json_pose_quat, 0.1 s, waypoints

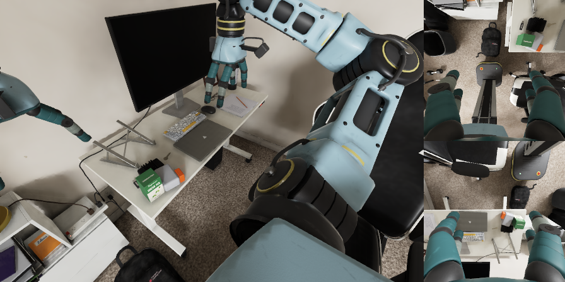R 321 -468 459, 0 0 -100, 0 100 0, 112, tips 19 -66 131, 19 66 131, -19 66 131, -19 -66 131. L 468 -83 460, 0 0 -100, 0 -100 0, 112, tips 19 66 131, 19 -66 131, -19 -66 131, -19 66 131. Camera 100 -72 682, 42 -61 -67, -83 -56 0
{"right": {"position": [0.321, -0.468, 0.459], "rotation": [0.001, 0.000, -1.000, -0.001], "gripper": 0.112, "thumb": [0.019, -0.066, 0.131], "index": [0.019, 0.066, 0.131], "middle": [-0.019, 0.066, 0.131], "ring": [-0.019, -0.066, 0.131]}, "left": {"position": [0.468, -0.083, 0.460], "rotation": [0.001, -1.000, 0.000, 0.001], "gripper": 0.112, "thumb": [0.019, 0.066, 0.131], "index": [0.019, -0.066, 0.131], "middle": [-0.019, -0.066, 0.131], "ring": [-0.019, 0.066, 0.131]}}

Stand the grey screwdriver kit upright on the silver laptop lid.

{"right": {"position": [0.321, -0.468, 0.414], "rotation": [0.000, 0.000, -1.000, 0.000]}, "left": {"position": [0.468, -0.083, 0.415], "rotation": [0.000, -1.000, 0.000, 0.000]}}
